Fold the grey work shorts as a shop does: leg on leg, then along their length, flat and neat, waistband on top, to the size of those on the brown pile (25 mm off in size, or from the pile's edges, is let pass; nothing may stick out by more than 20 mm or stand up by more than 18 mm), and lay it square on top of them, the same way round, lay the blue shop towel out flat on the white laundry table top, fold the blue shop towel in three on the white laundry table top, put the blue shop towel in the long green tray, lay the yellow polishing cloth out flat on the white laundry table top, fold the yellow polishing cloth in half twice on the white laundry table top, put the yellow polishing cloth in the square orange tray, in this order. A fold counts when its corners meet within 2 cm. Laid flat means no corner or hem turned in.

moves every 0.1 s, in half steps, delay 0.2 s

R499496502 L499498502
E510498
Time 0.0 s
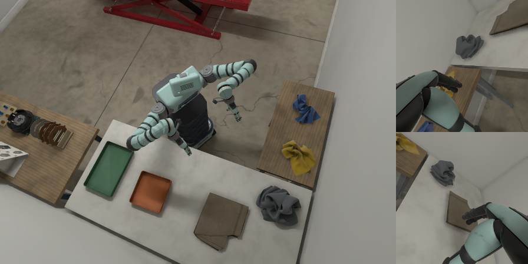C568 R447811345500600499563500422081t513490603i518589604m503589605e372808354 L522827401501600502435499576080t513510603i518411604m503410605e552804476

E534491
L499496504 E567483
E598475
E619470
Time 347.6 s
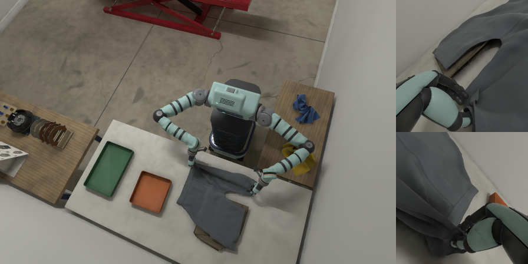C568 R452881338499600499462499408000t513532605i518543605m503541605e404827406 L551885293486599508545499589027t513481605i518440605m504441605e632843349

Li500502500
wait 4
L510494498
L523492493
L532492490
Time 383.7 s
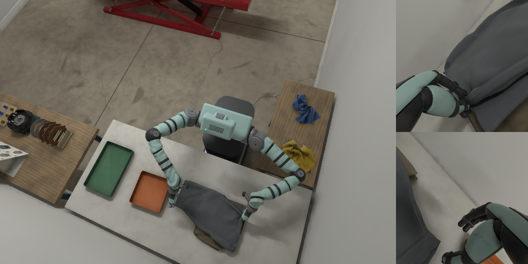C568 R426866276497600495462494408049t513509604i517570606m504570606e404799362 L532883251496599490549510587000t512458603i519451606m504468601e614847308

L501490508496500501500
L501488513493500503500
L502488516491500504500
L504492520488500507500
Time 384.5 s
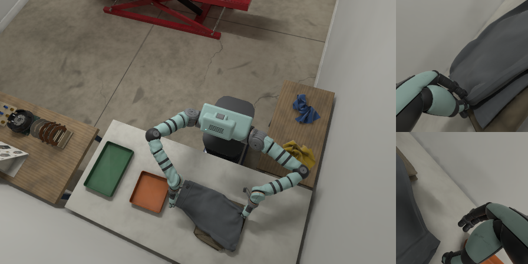C568 R426866276497600495462494408049t513509604i517570606m504570606e404799362 L533881256491598480548522585000t512458603i519451606m504468601e618844313

hold
hold
L501496504501500497500t505473483i497524488m500503498
L501496504503500497500t504485491i498515493m500494502
L500496506506500498500t501510501i499496499m499478505
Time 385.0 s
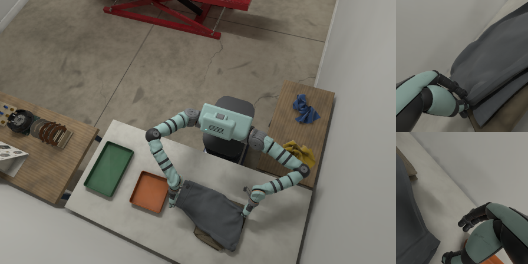C568 R426866276497600495462494408049t513509604i517570606m504570606e404799362 L534881256490597479548523585000t512458603i519451606m504468601e619844314

L502496510506500498500t501528502i499483499m499468506
L505496513505500496500t500530502i498481499m499467505
L507496517507500495500t499528500i498485499m500479501
L507496517507500497500t500512500i499495500
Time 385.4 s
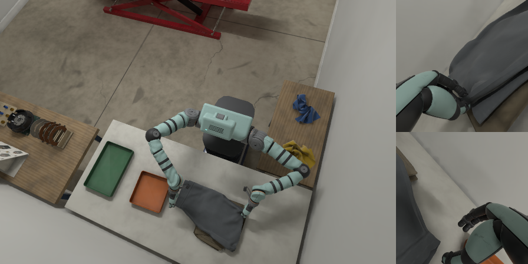C568 R426866276497600495462494408049t513509604i517570606m504570606e404799362 L534881257492598482548519586004t514465603i519445605m504452604e619843314

L507496517507500497500
L507496519507500495500
L509498522507500495500t500499500i500502500
L513498527507500495500
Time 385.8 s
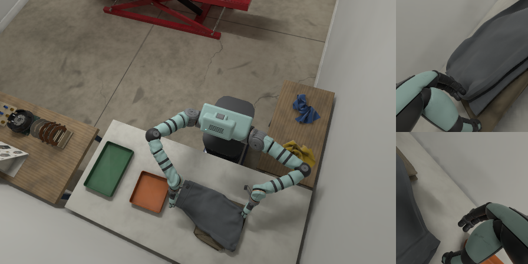C568 R426866276497600495462494408049t513509604i517570606m504570606e404799362 L536881260494599488548514586046t513490604i518431605m503432605e620840314

L513498529507500495500i500502500
L511496528507500497500
L511494524506500498500
L517478517
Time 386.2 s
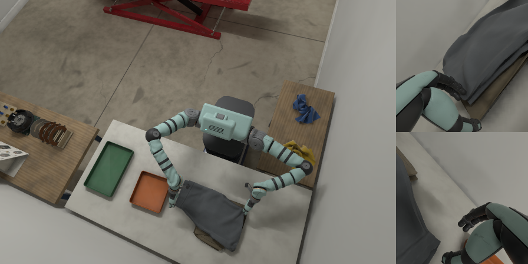C568 R426866276497600495462494408049t513509604i517570606m504570606e404799362 L538881266498600493549507587045t513489604i518432605m503432605e621835317

L524462512m500501500
L523458508
L517466506
L510480503i499501500
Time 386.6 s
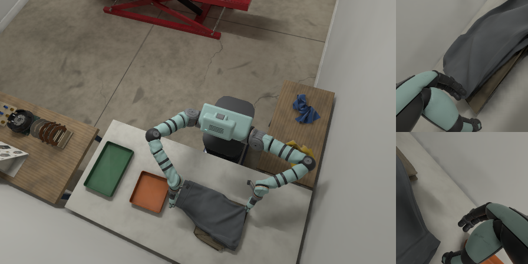C568 R426866276497600495462494408049t513509604i517570606m504570606e404799362 L542877269499600495549505587044t513489604i518433605m503431605e623825322

Li499500500
L501496502i500499500
hold
hold
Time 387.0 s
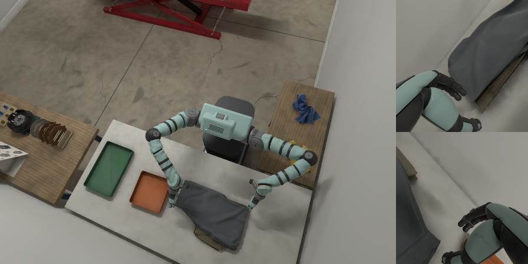C568 R426866276497600495462494408049t513509604i517570606m504570606e404799362 L544873270499600495549505587043t513489604i517433605m503432605e623818326

hold
L501496504
L502496506
hold
hold
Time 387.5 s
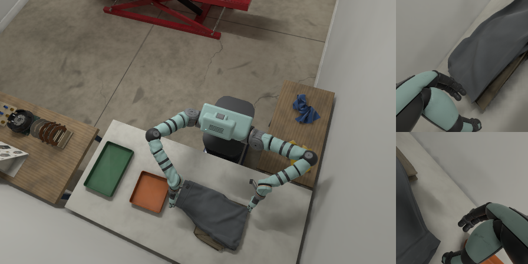C568 R426866276497600495462494408049t513509604i517570606m504570606e404799362 L545873270499600495549505587044t513489604i518432605m503432605e623818326

hold
L504490483498506501500
L506484461496512501500
L506482444497516503500
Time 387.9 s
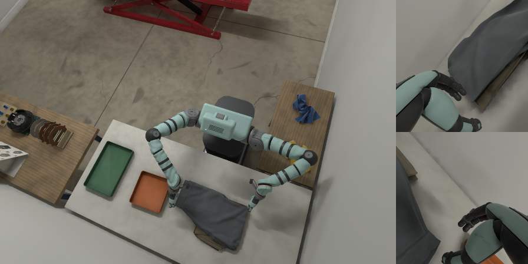C568 R426866276497600495462494408049t513509604i517570606m504570606e404799362 L545873269499600495550505587044t513489604i518432605m503432605e623818326

L507482431495520504500
L505486425491522505500
L501490425491522505500
L498494430491522505500
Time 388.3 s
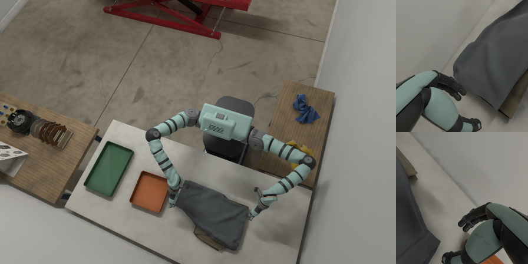C568 R426866276497600495462494408049t513509604i517570606m504570606e404799362 L546869255495600492561509579044t513489604i518432605m503432605e623826321

L494498434490522508500
L487504434489522511500
L485514435490522513500
L485520433490522513500
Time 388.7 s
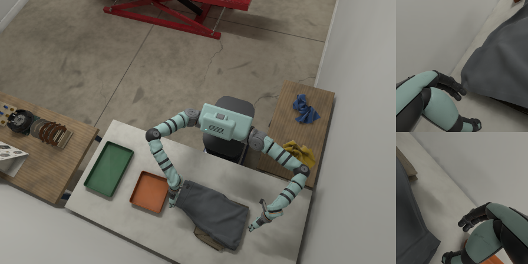C568 R426866276497600495462494408049t513509604i517570606m504570606e404799362 L545869239488599489573517566044t513489604i518432605m503432605e618840312

L482524432487520511500
L481530434487520511500
L481532439489520511500
L482528453491516510500
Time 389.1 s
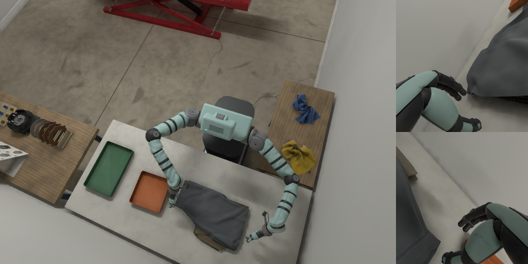C568 R426866276497600495462494408049t513509604i517570606m504570606e404799362 L541875223476596485581529551044t513489604i518432605m503432605e606854303

L487522466494510507500
L494510485496504501500
L497500499
hold
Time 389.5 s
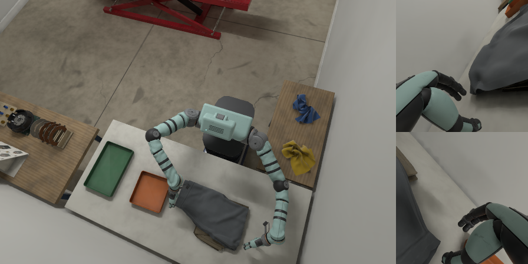C568 R426866276497600495462494408049t513509604i517570606m504570606e404799362 L538881213467593484584537540044t513489604i518432605m503432605e591860295

hold
hold
hold
hold
L497494503
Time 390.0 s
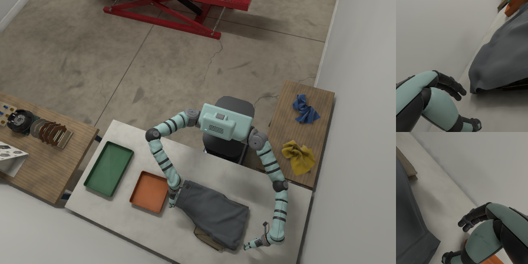C568 R426866276497600495462494408049t513509604i517570606m504570606e404799362 L538882213468593483584536540044t513489604i518432605m503432605e590861295

hold
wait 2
L493492503498500501500t500506500i500494500m500494500
L486488501t500511500i500489500m500489500
L476488499499500503500t500515500i500486500m500485500
